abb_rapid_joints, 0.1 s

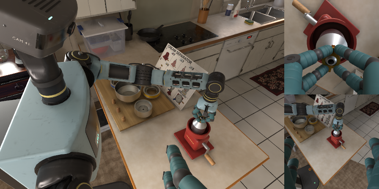R joints 25 86 40 107 -39 97 -106, 309 -298 660, 40 75 -53, 89 -45 4, 112, tips 19 -66 131, 19 66 131, -19 66 131, -19 -66 131. L joints 65 8 -52 56 50 -101 -3, 588 96 214, -1 0 -100, -79 61 0, 1, tips 19 11 127, 19 -6 125, -19 -12 128, -19 11 127. Torso joints 899. Base. Camera 198 -347 864, 15 71 -69, 98 -21 0
T_ROB_R: MoveAbsJ [25.1,85.8,39.6,107.5,-39.4,96.6,-106.4], vmax, fine, tool0;
T_ROB_R: g_MoveTo 111.7;
T_ROB_R: Set_thumb [18.6,-65.8,131.2];
T_ROB_R: Set_index [18.6,65.7,131.2];
T_ROB_R: Set_middle [-18.6,65.7,131.2];
T_ROB_R: Set_ring [-18.6,-65.7,131.2];
T_ROB_L: MoveAbsJ [65.0,8.1,-51.5,55.5,49.7,-100.9,-3.0], vmax, fine, tool0;
T_ROB_L: g_MoveTo 1.1;
T_ROB_L: Set_thumb [18.7,11.2,127.4];
T_ROB_L: Set_index [18.6,-6.1,125.5];
T_ROB_L: Set_middle [-18.6,-12.3,128.2];
T_ROB_L: Set_ring [-18.6,10.9,127.4];
Set_torso [898.8];
Set_base [0.0,0.0,0.0];

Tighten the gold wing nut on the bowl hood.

T_ROB_R: MoveAbsJ [25.0,85.8,39.5,107.4,-39.4,96.5,-106.5], vmax, fine, tool0;
T_ROB_L: MoveAbsJ [65.6,9.0,-53.3,56.1,51.5,-100.2,-19.3], vmax, fine, tool0;
T_ROB_L: g_MoveTo 0.0;
T_ROB_L: Set_thumb [18.6,5.4,125.1];
T_ROB_L: Set_index [18.6,5.9,118.5];
T_ROB_L: Set_middle [-18.6,3.2,120.4];
T_ROB_L: Set_ring [-18.6,-5.4,119.5];
Set_base [0.0,0.2,0.0];
